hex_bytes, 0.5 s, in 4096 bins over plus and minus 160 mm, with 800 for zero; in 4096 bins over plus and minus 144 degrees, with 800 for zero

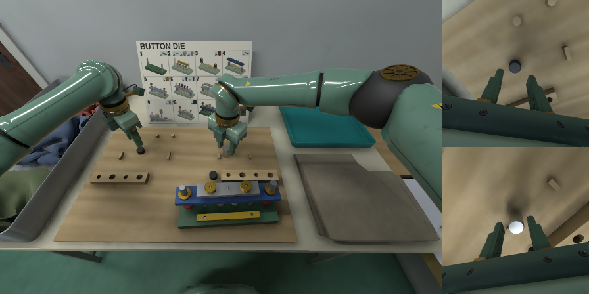R 18 447 369, 0 100 0, 78 0 -62, 39. L -283 419 383, 0 100 0, 76 0 -65, 40. Base. Head 0 50. Camera 498, 0 77 64, 100 0 0

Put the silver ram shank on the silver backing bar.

80380584D800800800FED800800800800800800A33800800800800800
